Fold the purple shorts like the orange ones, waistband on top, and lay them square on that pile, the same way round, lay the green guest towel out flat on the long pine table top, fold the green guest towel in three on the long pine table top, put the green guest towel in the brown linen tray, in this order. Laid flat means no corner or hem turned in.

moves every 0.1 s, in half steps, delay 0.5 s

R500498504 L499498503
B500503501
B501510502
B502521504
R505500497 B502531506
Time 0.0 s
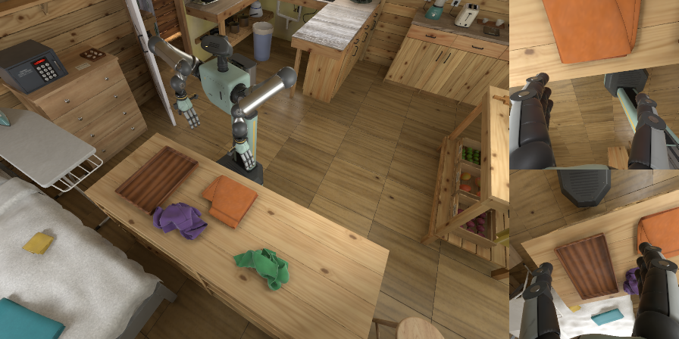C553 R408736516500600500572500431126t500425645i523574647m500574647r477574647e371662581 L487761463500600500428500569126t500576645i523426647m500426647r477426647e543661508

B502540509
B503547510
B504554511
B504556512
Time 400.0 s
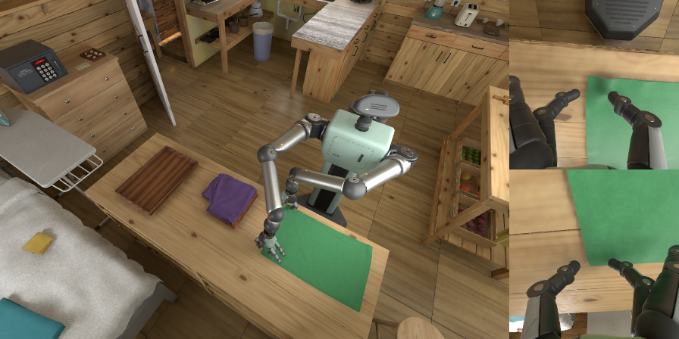C553 R521823354489598482586500449043t500469645i523602629m500529647r477602629e521719434 L557822421500600500586500448042t500531645i523398629m500471647r477398629e614718387

R502502503t500502500m500499500 Lt500499500m500502500
Rt500505500m500496501 Lt500496500m500505500
Lm500505500
Rt500505500 L503500501t500496500m500505500
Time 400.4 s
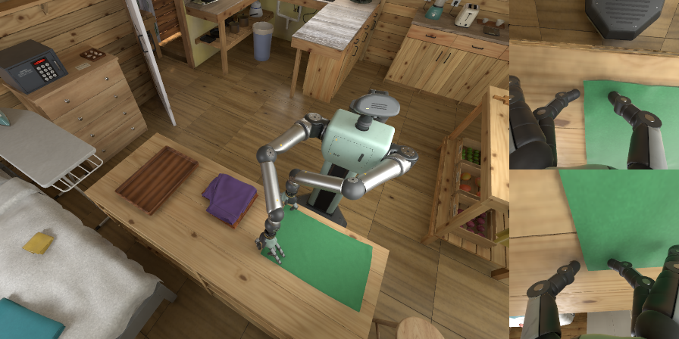C553 R521825354488597479586499449041t500469645i523602629m500528646r477602629e521720435 L557825421500600500586500448042t500531645i523398629m500471647r477398629e614719388

Rt500505500m500495500 Lt500496500m500505500
Rt500505500m500494500 Lt500496500m500505500
Rt500505500 Lt500496500m500505500
Rt500505500m500494500 Lt500496500m500505500
Rt500505500m500495500 Lt500496500m500506500
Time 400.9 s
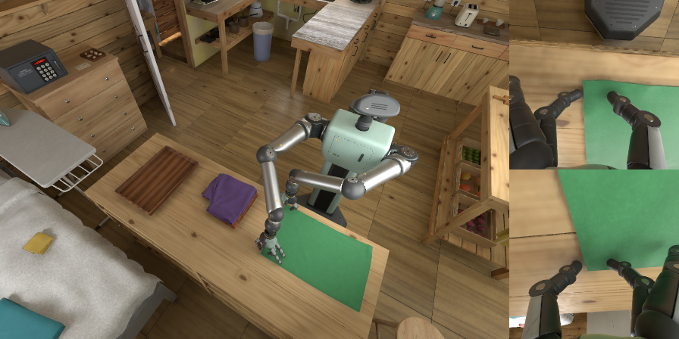C553 R521825354488597478586499449036t500473645i523602629m500527647r477602629e521720435 L557825421500600499586500448036t500529645i523398629m500475647r477398629e613719388

Rt500505500m500495500 Lt500495500
Rt500505500m500495500 Lm500506499
Rt500505500m500495500 Lt500495500m500506500
Rt500505500m500495500 Lt500495500m500506500
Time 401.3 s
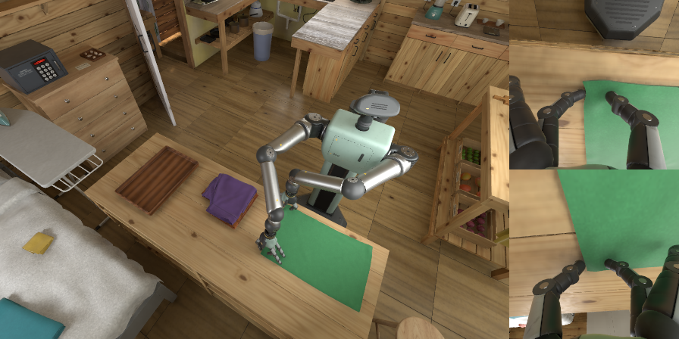C553 R521825354488597478586499449027t500478645i523602629m500523647r477602629e521720435 L557825421500600499586500448030t500526645i523398629m500479647r477398629e613719388

Rt500505500m500495500 Lm500505500
Rt500505500m500495500 Lt500495500m500506500
Rt500505500m500495500 Lt500495500m500506500
Rt500505500m500495500 Lt500495500m500506500
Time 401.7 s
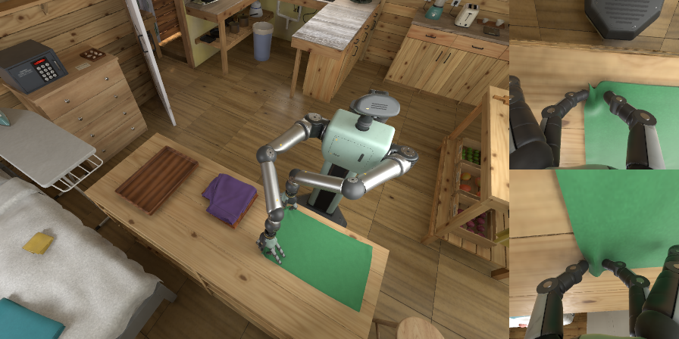C553 R521825354488597478586499449018t500483645i523602629m500519647r477602629e521720435 L558825421500600499586500448021t500523645i523398629m500485647r477398629e613719388

Rt500505500m500495500 Lt500495500m500507499
Rt500505500m500495500 Lt500499500m500507499
Rt500506500m500499500 Lt500494498m500509496r500501501
Rt500506499 Lt500485494i500505504m500521488r500503503
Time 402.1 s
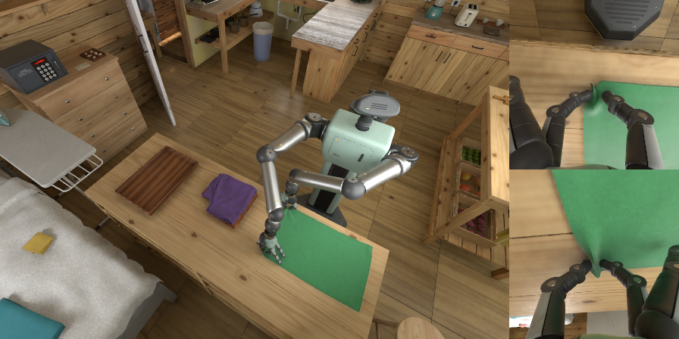C553 R521825354488597478586499449009t500488645i523602629m500515646r477602629e521720435 L558825421500600499586500448012t500520645i523398629m500490647r477398629e613719388

R499504503t500506497m500491497 Lt500477490i500506505m500530480r500506505
Rt500513492i500495504m500478490r500497502 Lt500476489i500506505m500530479r500506505
Rt500520488i500494505m500467482r500494505 Li500506505r500506505
Rt500522487i500494505m500466481r500493505 Li500506505m500525483r500506505
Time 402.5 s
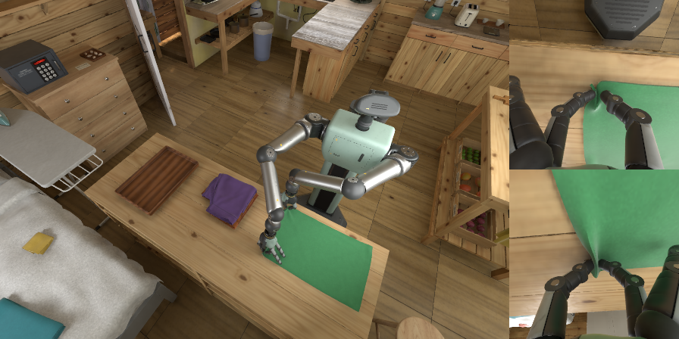C553 R521825354488597478586499449004t500492646i523602629m500513647r477602629e521720435 L558825421500600499586500448006t500519646i523398629m500495648r477398629e613719388

Ri500494505r500494505 Li500507505r500507505
Ri500494505r500494505 Li500507504r500507505
Ri500493505r500493504 Li500506504m500525482r500507504
Ri500493505r500493505 Li500507504r500507504
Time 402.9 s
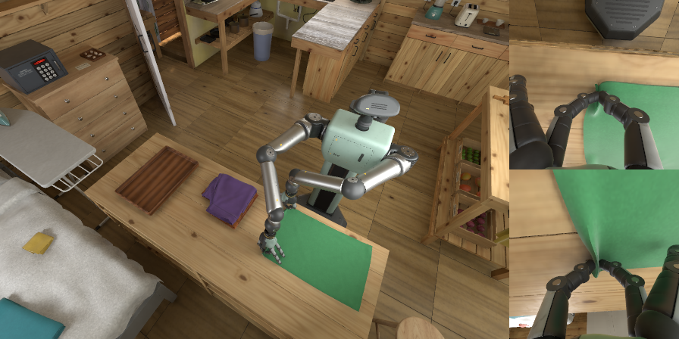C553 R521825354488597478586499449001t500494645i523600631m500513646r477601631e521720435 L557825421500600500586500448000t500513644i523403634m500503644r477403633e613719388

Rr500494504 Li500507504r500506503
Ri500496503r500493504 Li500505502r500506503
Rr500495503 Li500504502r500506503
Ri500499500 Li500503501r500505503
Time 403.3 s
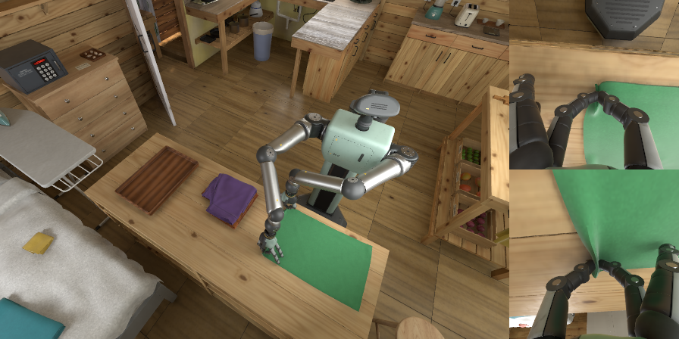C553 R521825354488597479586499449000t500494645i523594637m500512646r477594636e521720435 L557825421500600500586500448000t500512643i523411640m500503644r477410639e614719388

Ri500501499r500497501 Li500504502r500504502
Ri500501499r500498501
Rr500498501 Lr500501500
Rr500497501 Lr500501500
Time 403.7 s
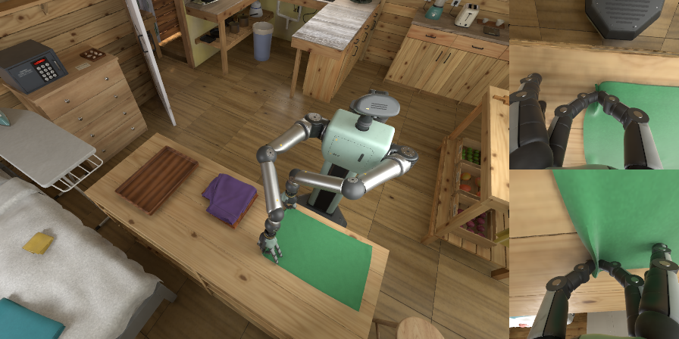C553 R521825354488597479586499449000t500494645i523588640m500512646r477585642e521720435 L557825421500600500586500448000t500512643i523418643m500503644r477417643e614719388

Rr500498501
Rr500498501
Rr500498501
hold
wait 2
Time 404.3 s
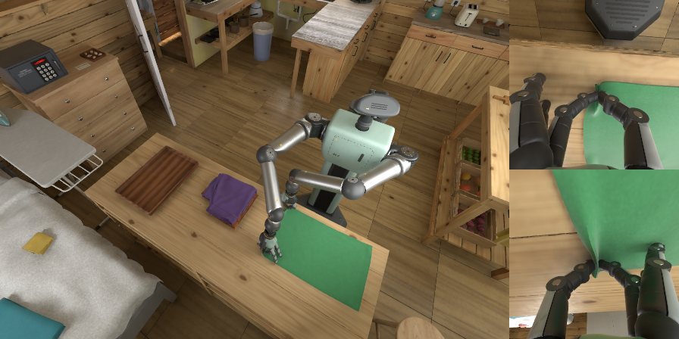C553 R521825354488597479586499449000t500494645i523586642m500512646r477580644e521720435 L557825421500600500586500448000t500512643i523422645m500503644r477423645e614719388

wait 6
R501490502 L504490500501500502500
R504476503499500503500 L506476499502500503500
R511460499 L511460496503500505500
R518448495497500502500 L515448494504500507500
R522444490 L520446491504500507500
R524448489497500502500e509472495 L522450490503500505500
R530452484 L524452486503500505500
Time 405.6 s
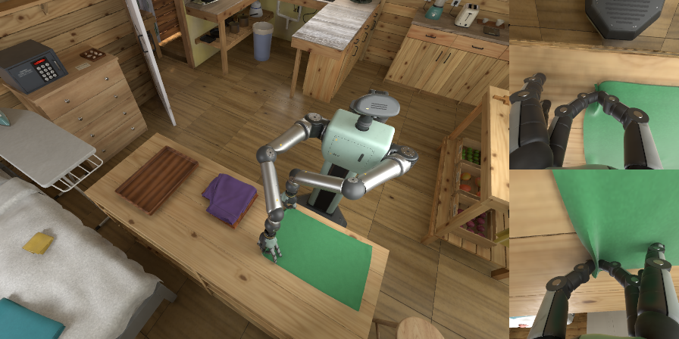C553 R521824354488597479586499449000t500494645i523586642m500512646r477578645e521720435 L557824421500600500586500448000t500511643i523422645m500503644r477423645e614718387

R534456483497498502500 L531456485506500506500m500523483
R538458481 L537460480506500506500e547474460
R539464480496500500500 L541466479503500505500
R532474484 L536476482502500503500
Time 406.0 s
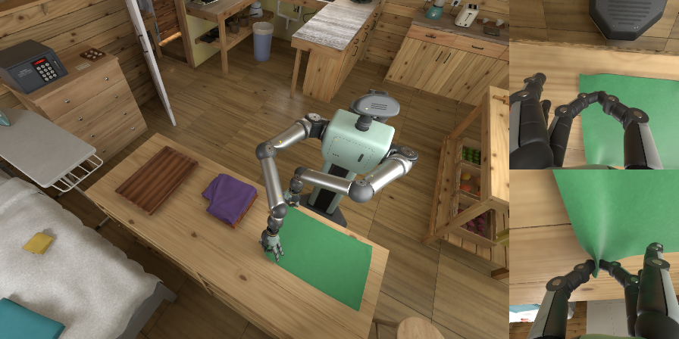C553 R524815353487596477586499449000t500494645i523585643m500512646r477578645e520714436 L560815420495600502585505448000t500511643i523422645m500503644r477423645e619713380

R524482489498500501500 L525484488
R513490495 L513490495
hold
hold
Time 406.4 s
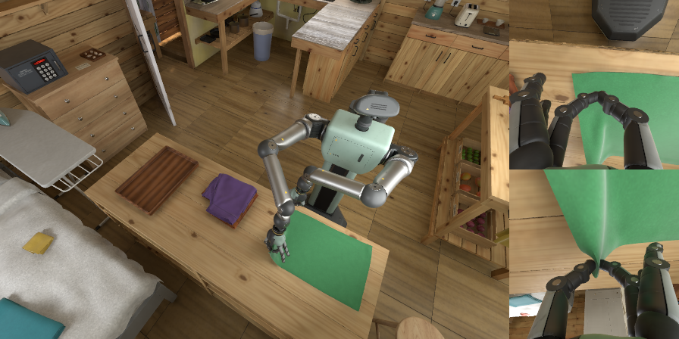C553 R530805349486596474586499450000t500494645i523585643m500512646r477578645e523709434 L566805416490599506585511449000t500511643i523422645m500503643r477423645e628707372

hold
hold
hold
hold
